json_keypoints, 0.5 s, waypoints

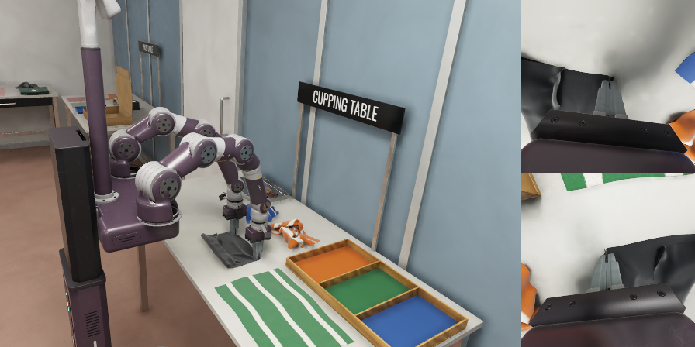R 482 -93 13, 0 0 -100, -100 -2 0, 3. L 486 114 13, 0 0 -100, 100 0 0, 2. Base. Camera -264 -1235 885, 51 78 -36, 85 -52 6
{"right": {"points": [481.2, -92.9, 133.2, 493.2, -92.6, 13.2, 470.2, -93.0, 13.1]}, "left": {"points": [485.9, 113.9, 133.2, 497.1, 113.8, 13.2, 475.5, 113.8, 13.2]}, "base": [0.0, 0.0, 0.000]}

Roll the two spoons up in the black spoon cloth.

{"right": {"points": [478.3, -93.1, 130.3, 491.2, -92.9, 10.2, 464.2, -93.3, 10.4]}, "left": {"points": [483.0, 114.1, 130.3, 492.8, 113.9, 10.3, 472.8, 113.8, 10.3]}, "base": [-0.1, -0.2, 0.000]}
